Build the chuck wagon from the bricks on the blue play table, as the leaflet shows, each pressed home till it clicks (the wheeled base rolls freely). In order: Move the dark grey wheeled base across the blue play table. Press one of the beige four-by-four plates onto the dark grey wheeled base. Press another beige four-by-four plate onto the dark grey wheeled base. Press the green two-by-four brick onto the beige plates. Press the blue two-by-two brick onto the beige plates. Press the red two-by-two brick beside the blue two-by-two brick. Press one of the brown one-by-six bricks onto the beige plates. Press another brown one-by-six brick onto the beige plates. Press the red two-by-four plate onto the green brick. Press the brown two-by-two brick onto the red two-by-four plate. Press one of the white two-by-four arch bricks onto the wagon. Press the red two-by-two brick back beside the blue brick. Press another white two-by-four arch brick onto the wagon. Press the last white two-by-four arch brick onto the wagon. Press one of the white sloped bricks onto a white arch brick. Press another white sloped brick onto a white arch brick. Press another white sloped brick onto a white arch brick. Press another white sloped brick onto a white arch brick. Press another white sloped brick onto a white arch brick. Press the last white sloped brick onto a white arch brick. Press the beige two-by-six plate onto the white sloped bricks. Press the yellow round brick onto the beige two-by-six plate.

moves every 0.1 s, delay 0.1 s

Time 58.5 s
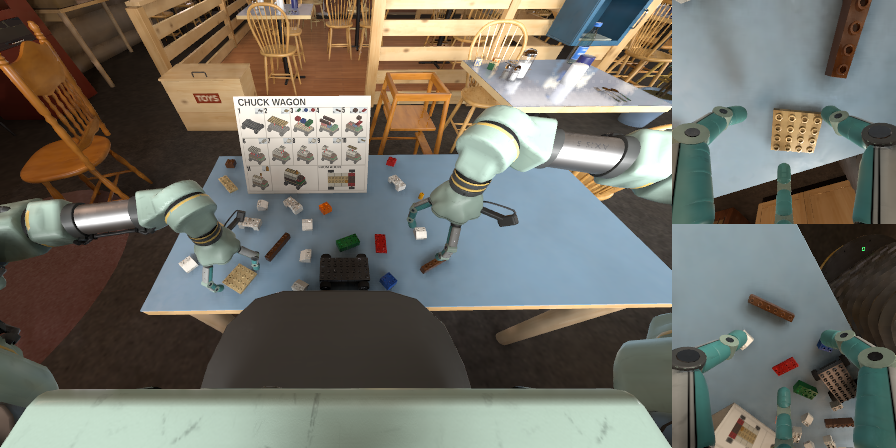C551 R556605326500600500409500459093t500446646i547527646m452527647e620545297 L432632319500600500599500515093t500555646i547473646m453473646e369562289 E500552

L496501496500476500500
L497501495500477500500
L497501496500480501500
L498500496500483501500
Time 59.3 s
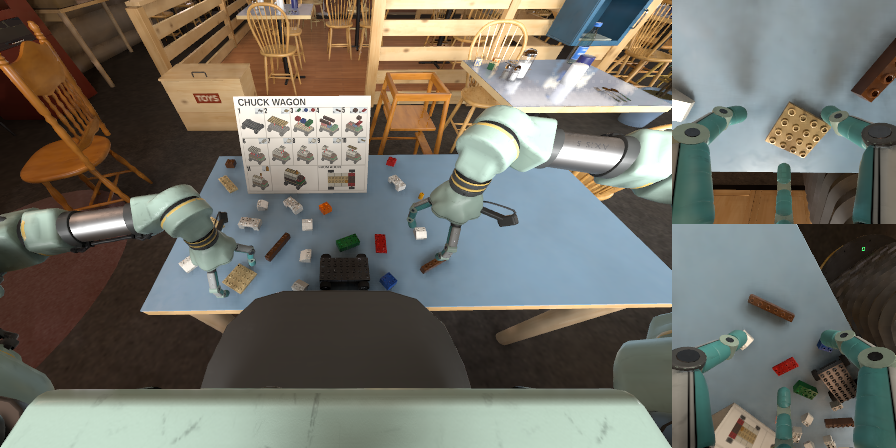C551 R556605326500600500409500459093t500446646i547527646m452527647e620545297 L430633318500600500585500552093t500555646i547473646m453473646e368564287 E500552

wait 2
L500500499
L500502500501500500500
L499504501
L499505501
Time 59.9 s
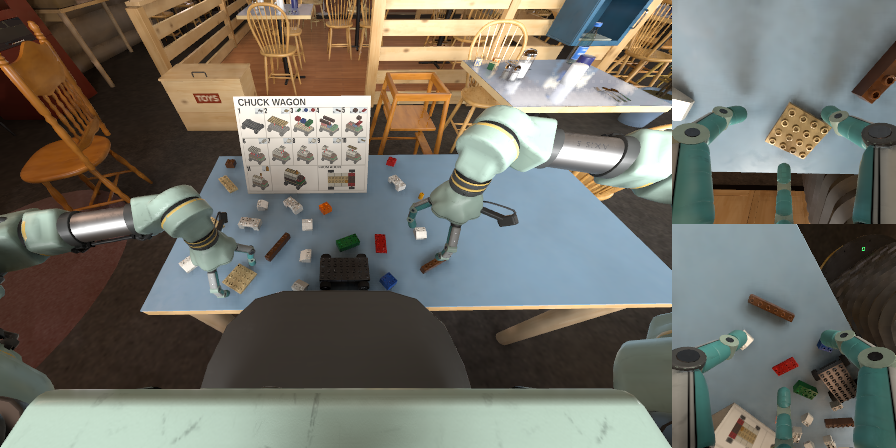C551 R556605326500600500409500459093t500446646i547527646m452527647e620545297 L430634318500600500585500553093t500555646i547473646m453473646e368565287 E500552

L499504501
hold
L500501500
L500500499
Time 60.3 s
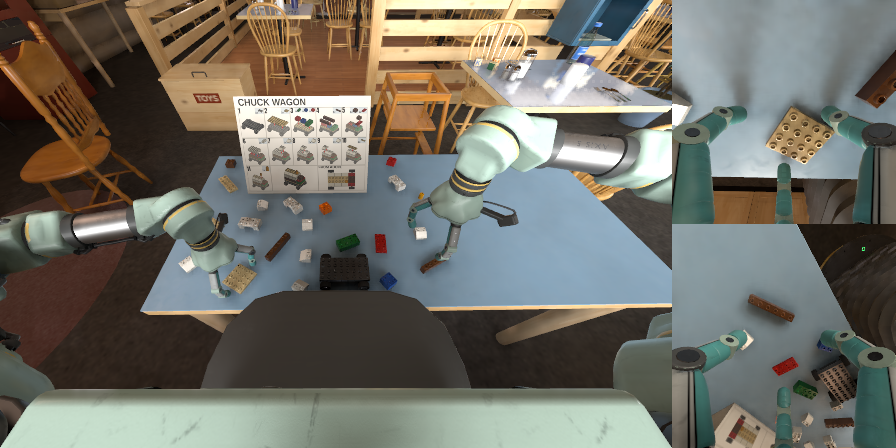C551 R556605326500600500409500459093t500446646i547527646m452527647e620545297 L430635318500600500585500553093t500555646i547473646m453473646e368565286 E500552

L500500499
L500500499
L500500500
L500500500
L501500500
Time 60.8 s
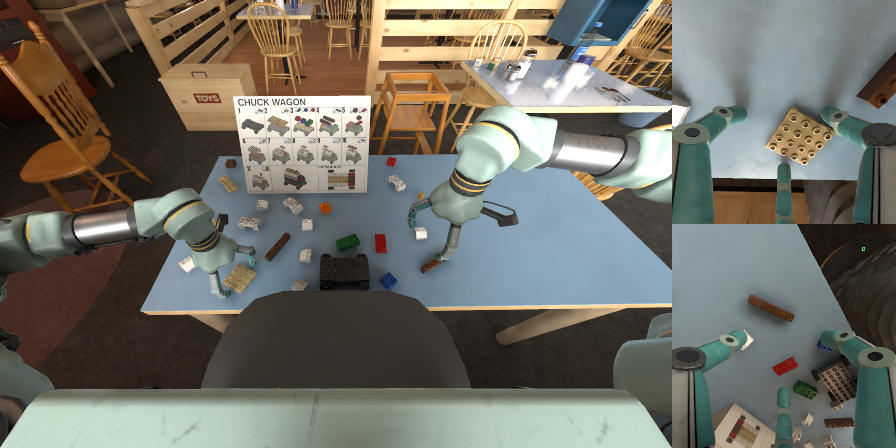C551 R556605326500600500409500459093t500446646i547527646m452527647e620545297 L430636318500600500585500553093t500555646i547473646m453473646e368566286 E500552

L501501499
hold
hold
L500500499
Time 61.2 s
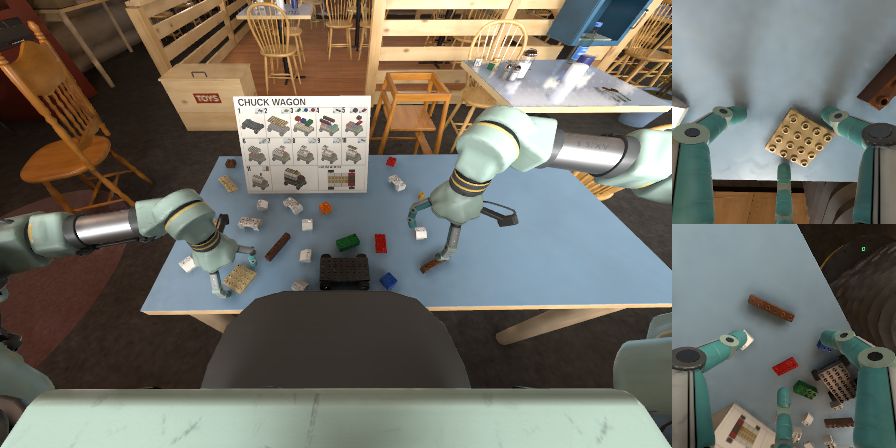C551 R556605326500600500409500459093t500446646i547527646m452527647e620545297 L430636318500600500585500553093t500555646i547473646m453473646e368566287 E500552

hold
L500501499
L500499499
hold
hold
Li501500500m499499501
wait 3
L500499499m498499500
hold
hold
Lt500492500i492504500m507504500
Lt500488500i489506500m510506500
Lt500488500i489506500
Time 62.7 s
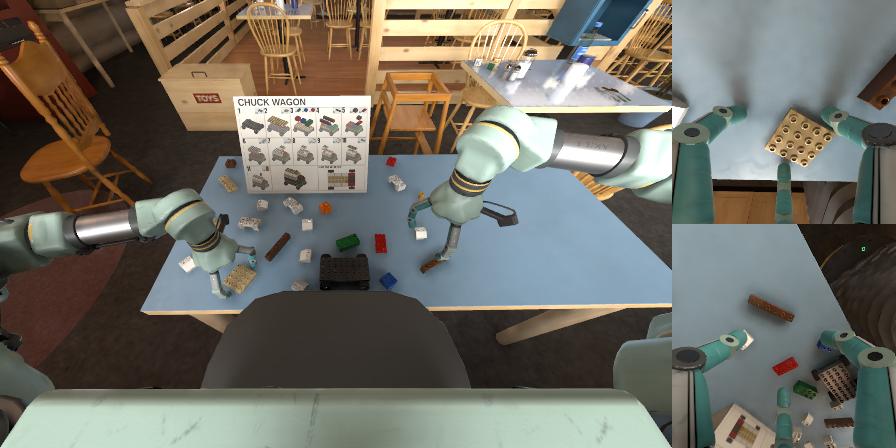C551 R556605326500600500409500459093t500446646i547527646m452527647e620545297 L430636318500600500585500553091t500553647i546473647m453473647e368566287 E500552

L500499499t500495500i496503500m510505500
Lt500495500i496503500m504502500
Lt500499500i498501500m502501500
Lt500495499i494503499m504503499
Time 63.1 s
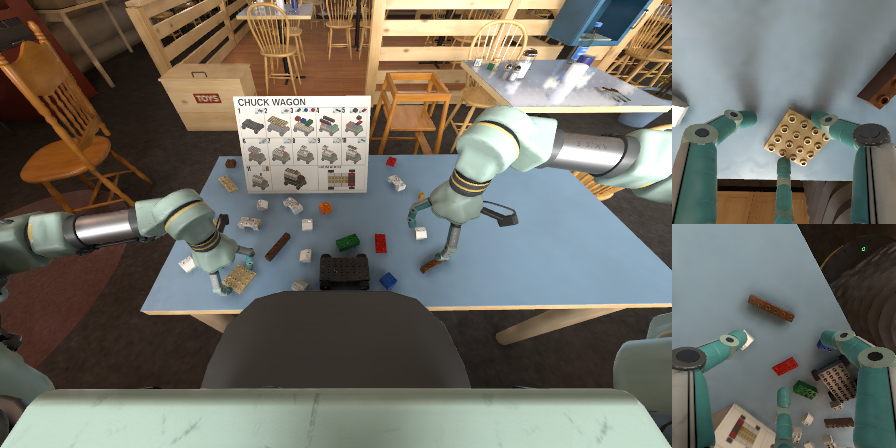C551 R556605326500600500409500459093t500446646i547527646m452527647e620545297 L430636318500600500585500553070t500543647i537479647m462478647e368566287 E500552

hold
Lt500494499i495503499m506505499
hold
Li498501500
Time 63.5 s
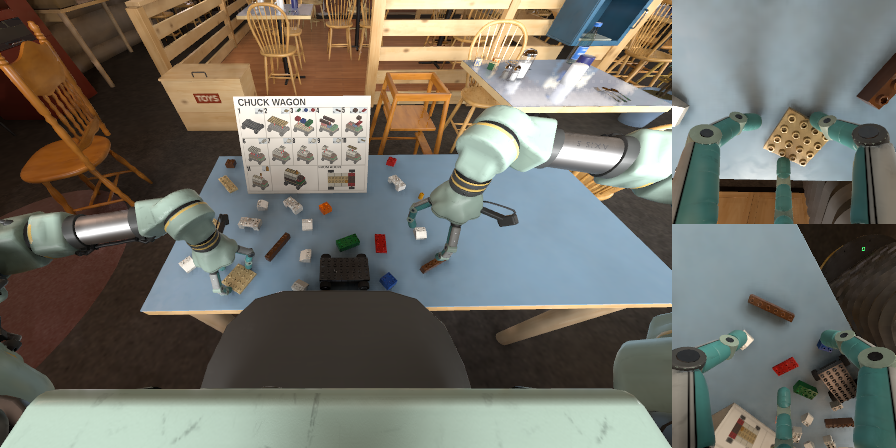C551 R556605326500600500409500459093t500446646i547527646m452527647e620545297 L430636318500600500585500553064t500541646i532482646m463478647e368566287 E500552

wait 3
L500499499
L500498499
L500497500
L500495500
L500494499t500494500i498501500m505506499
